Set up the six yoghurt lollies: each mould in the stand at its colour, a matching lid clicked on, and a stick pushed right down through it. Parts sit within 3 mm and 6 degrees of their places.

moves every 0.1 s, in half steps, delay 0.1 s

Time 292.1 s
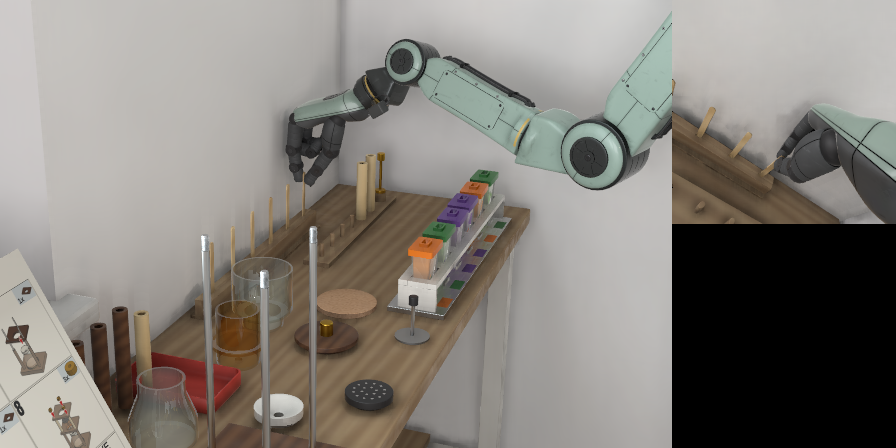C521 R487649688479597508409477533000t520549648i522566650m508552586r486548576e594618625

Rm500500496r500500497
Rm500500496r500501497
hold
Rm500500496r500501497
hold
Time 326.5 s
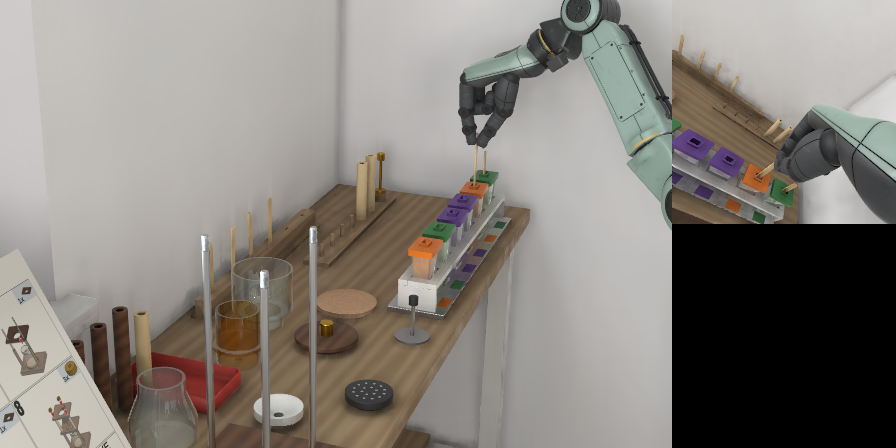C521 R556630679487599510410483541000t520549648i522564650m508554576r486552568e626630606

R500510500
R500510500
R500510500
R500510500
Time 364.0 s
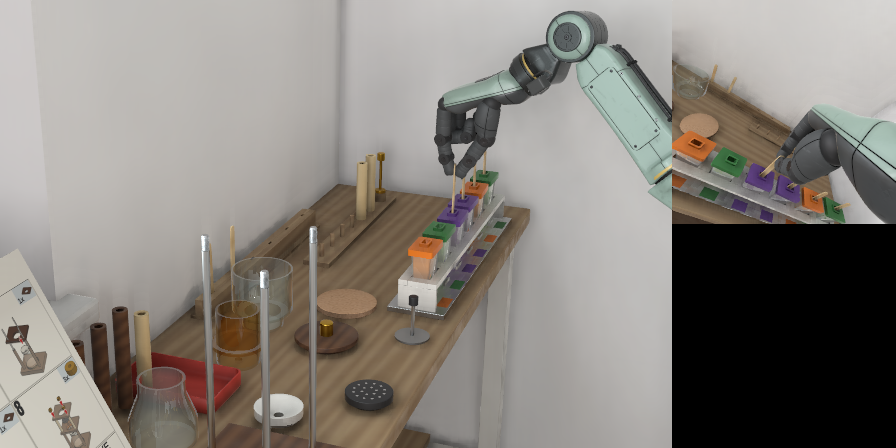C521 R545632648484599504412484545000t519549648i522565649m508554576r486552568e635632592

R500510500
R500510500
R500510500
R500510500
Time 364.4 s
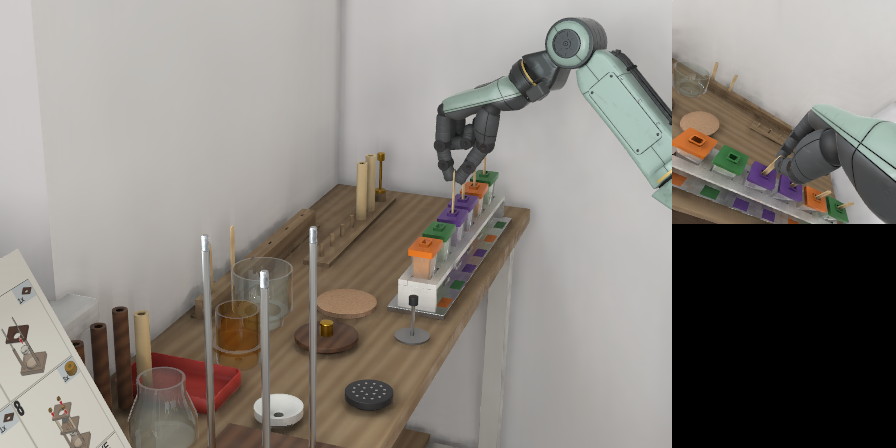C521 R545634648484599505412484545000t519549648i522565649m508554576r486552568e636632591

R500510500
R500510500
R500510500
R500510500
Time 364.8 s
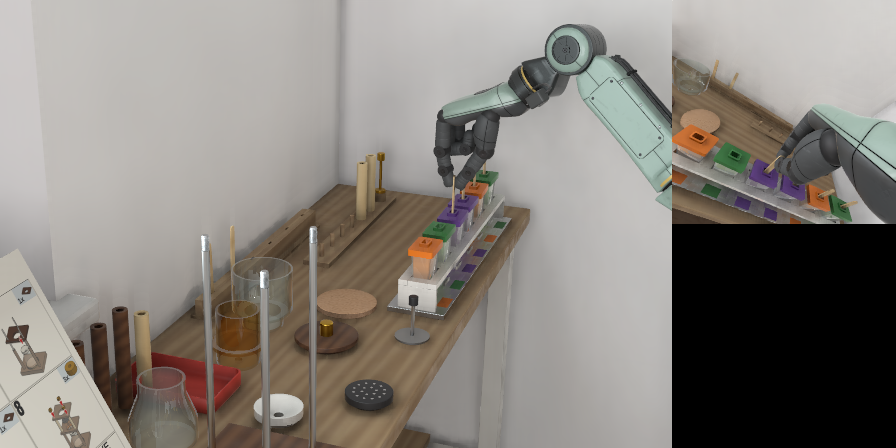C521 R545637648484599505412484545000t519549648i522565649m508554576r486552568e638631590

R500510500
R500510500
R500510500
R500510500
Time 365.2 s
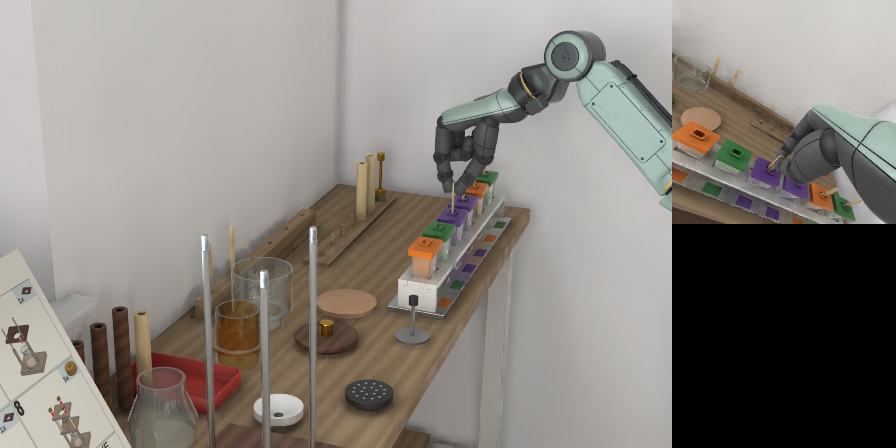C521 R545639648484599505412484545000t519549648i522565649m508554576r486552568e639631589

R500512500
R500512500
R500510500
R500508500
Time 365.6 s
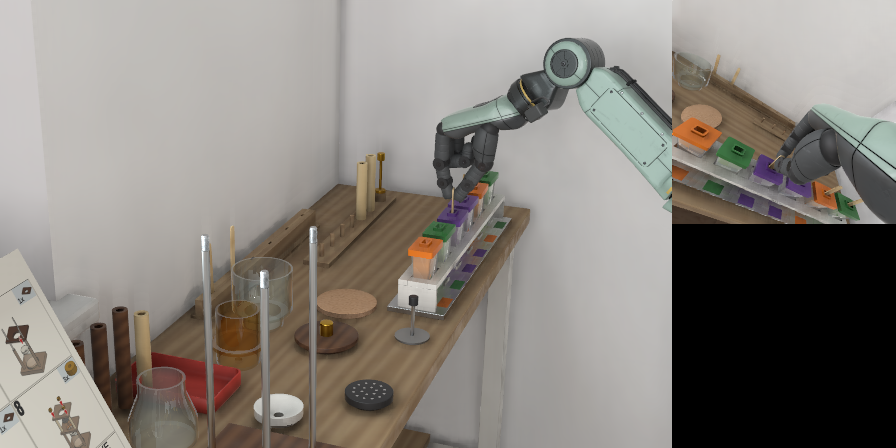C521 R545641648484599505412484545000t519550647i522565649m508554576r486552568e640631588

R500500500
R500498500
hold
hold
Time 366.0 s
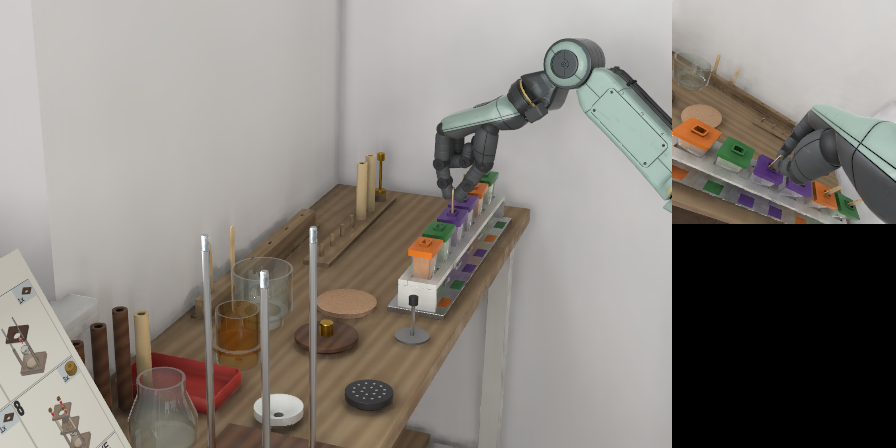C521 R545641648484599505412484545000t519550647i522565649m508554576r486552568e640631588

hold
hold
R500502500
R500504500
R500506500
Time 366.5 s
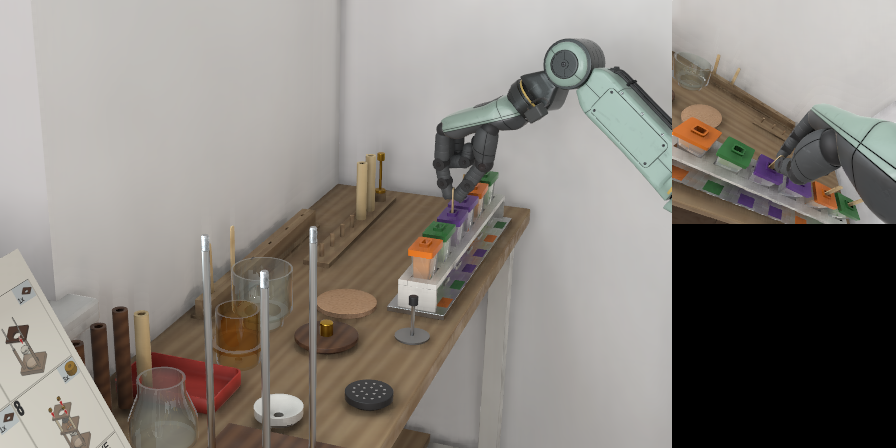C521 R545641648484599505412484545000t519550647i522565649m508554576r486552568e640631588

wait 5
Rt503511497
R500506500
hold
hold
R500500500
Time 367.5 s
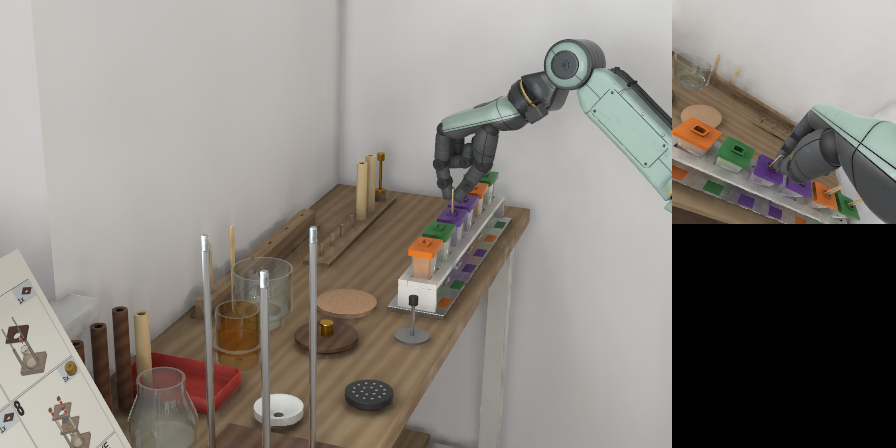C521 R545641648484599505412483545000t519550648i522565649m508554576r486552568e640631588

hold
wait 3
R500500500
hold
hold
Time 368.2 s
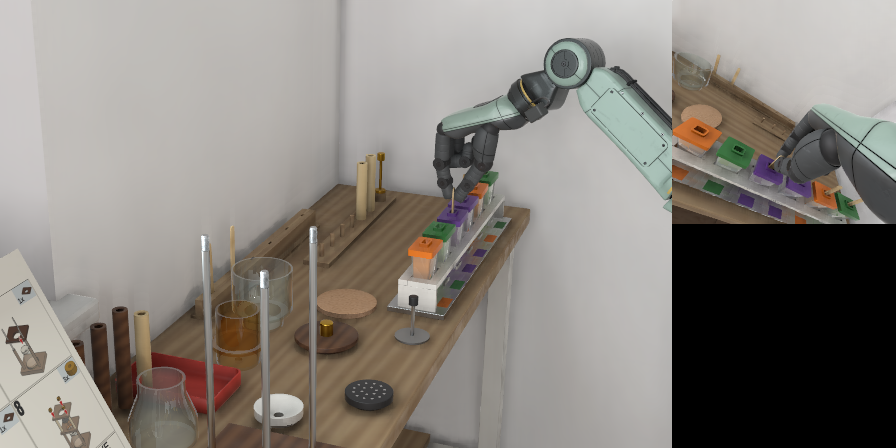C521 R545641648484599505412484545000t519549648i522565649m508554576r486552568e640631588

hold
Rt502507497i501492497
Rt500501500i500499500
Rt500499500i500501500
hold
Rt500499500i500501500
hold
Rt500497500i499503500
Rt501496500i500504500
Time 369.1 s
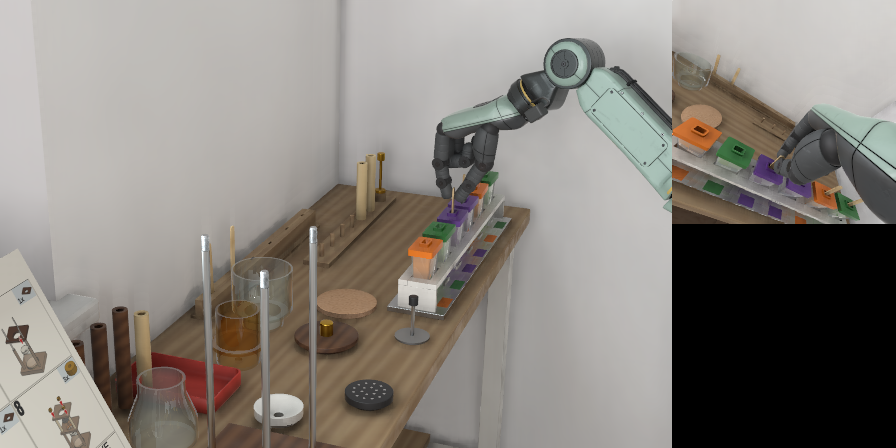C521 R545641648484599505412484545000t519547648i522567650m508554576r486552568e640631588

Ri500503500m500500501r500500501
Rt501497500m500501504r500498505
Rt500498500m500498508r500497508
Rt500498500i499501500m500498509r500497508
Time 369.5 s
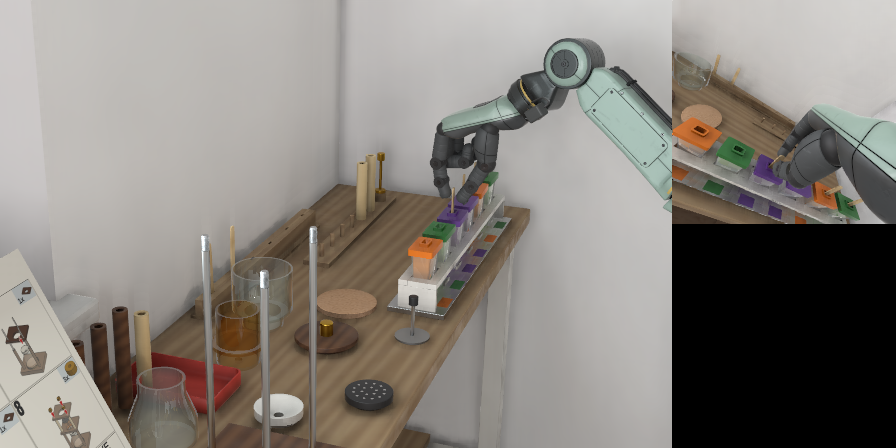C521 R545641648484599505412484545001t519543648i522570650m508554580r486549572e640631588

Rm500499507r500499506
Rm500501504r500500504
Rm500500503r500500503
R500498500
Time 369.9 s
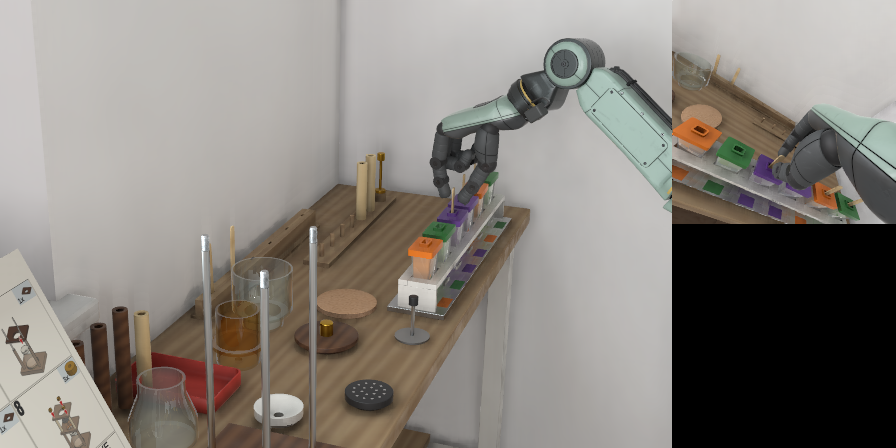C521 R545641648484599505412484545002t519541648i521571650m508553587r486548578e640631588

R500492500m500500502
R500484500m500500501
R496472499
R491466496
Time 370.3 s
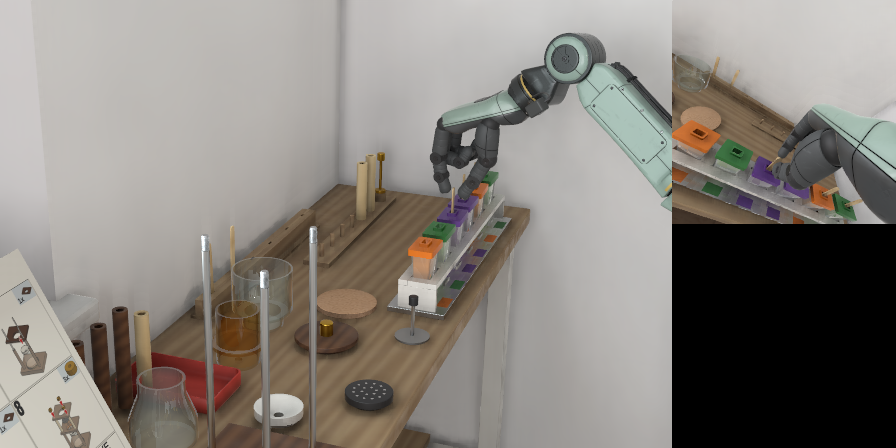C521 R545639648484599505412484545002t519541648i521571650m508553589r486548580e639631589

R486470496
R481478493
R473488491500498500500
R463492488502496501500
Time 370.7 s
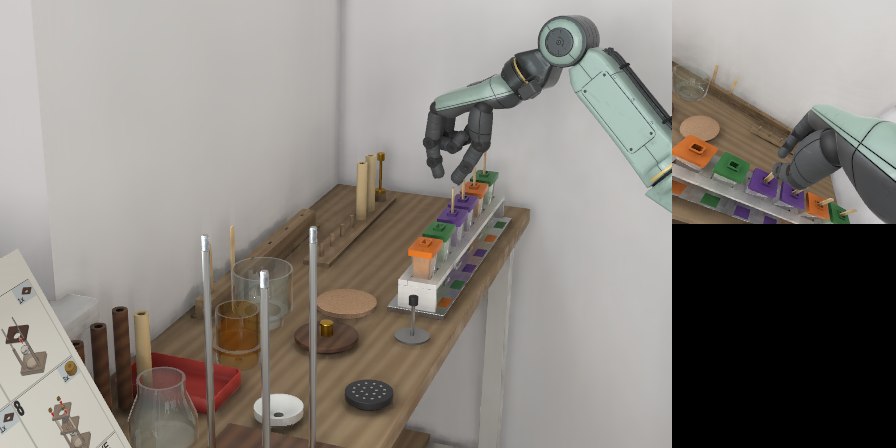C521 R541633647484599505412483545002t519541648i521571650m508553589r486548580e635632592

R454498484
R443500483501498502500
R436504479501496502500
R431504478502496501500
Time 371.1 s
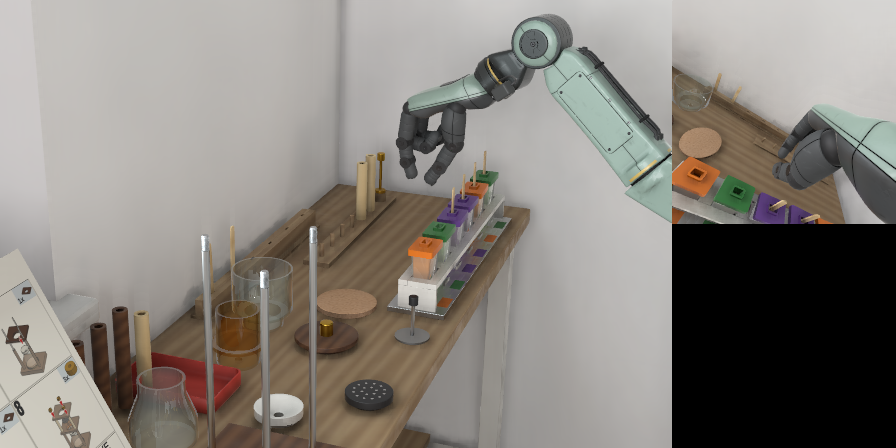C521 R528633642483598505411482542002t519541648i521571650m508553589r486548580e627631597

R429504479502496501500
R429502477501496504500
R431502476501496504500
R431502478
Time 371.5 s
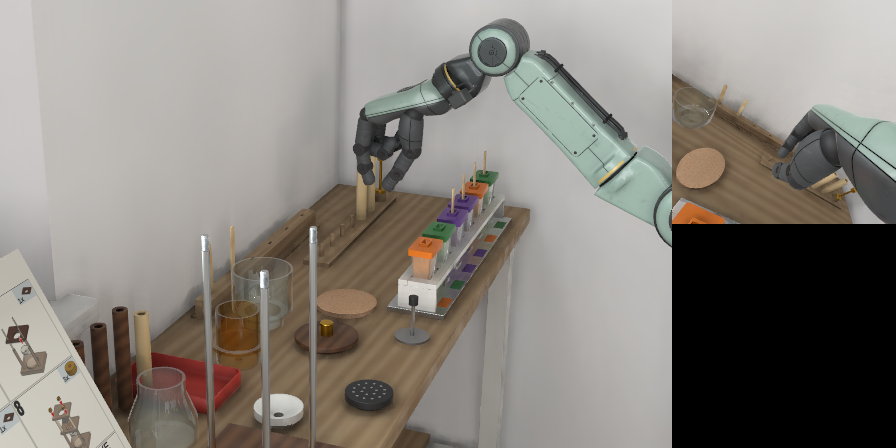C521 R512633637482598506410481539002t519541648i521571650m508553589r486548580e617630600

R431504478503498503500
R431504476503496503500
R429502479
R429502479501496504500
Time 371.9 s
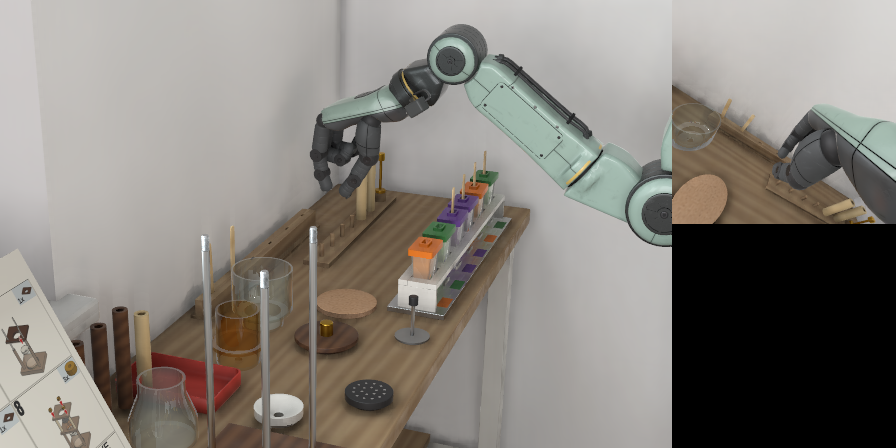C521 R498634633481598508409480537002t519541648i521571650m508553589r486548580e610628600

R429504479501496504500
R431504478501496504500
R433506478503496503500
R436510481
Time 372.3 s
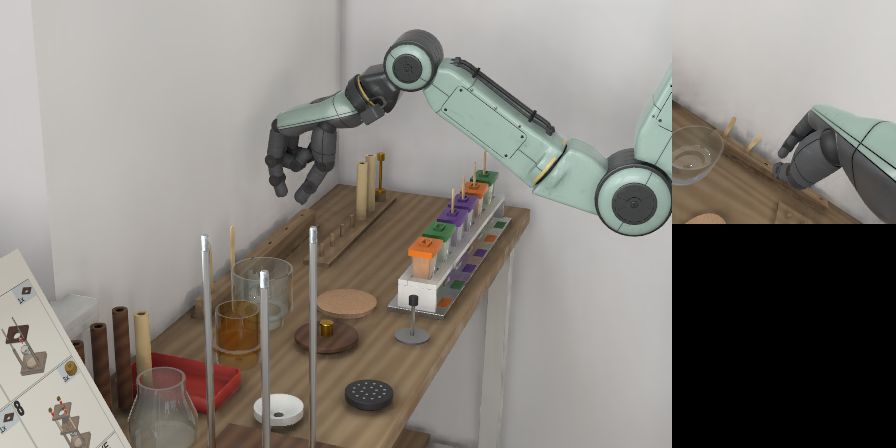C521 R480635627480598508409478534002t519541648i521571650m508553589r486548580e596624601

R437518485
R443522489
R452524493
R463520496
